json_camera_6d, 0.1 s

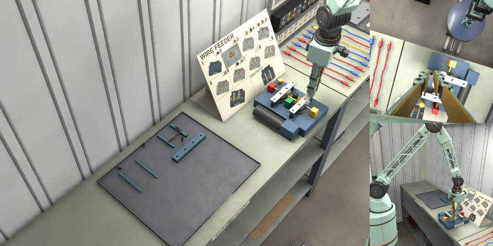R 508 -141 1691, 3 65 76, -56 64 -53, 15. Base. Camera 2099, -3 -65 -76
{"arm": {"position": [0.508, -0.141, 1.691], "rotation": [0.827, 0.412, -0.382, -0.561, 0.637, -0.529], "gripper": 0.015}, "base": [0.000, 0.000, 0.000]}

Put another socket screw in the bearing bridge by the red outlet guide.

{"arm": {"position": [0.490, -0.150, 1.671], "rotation": [0.881, 0.343, -0.325, -0.472, 0.676, -0.566], "gripper": 0.022}, "base": [0.000, 0.000, 0.000]}
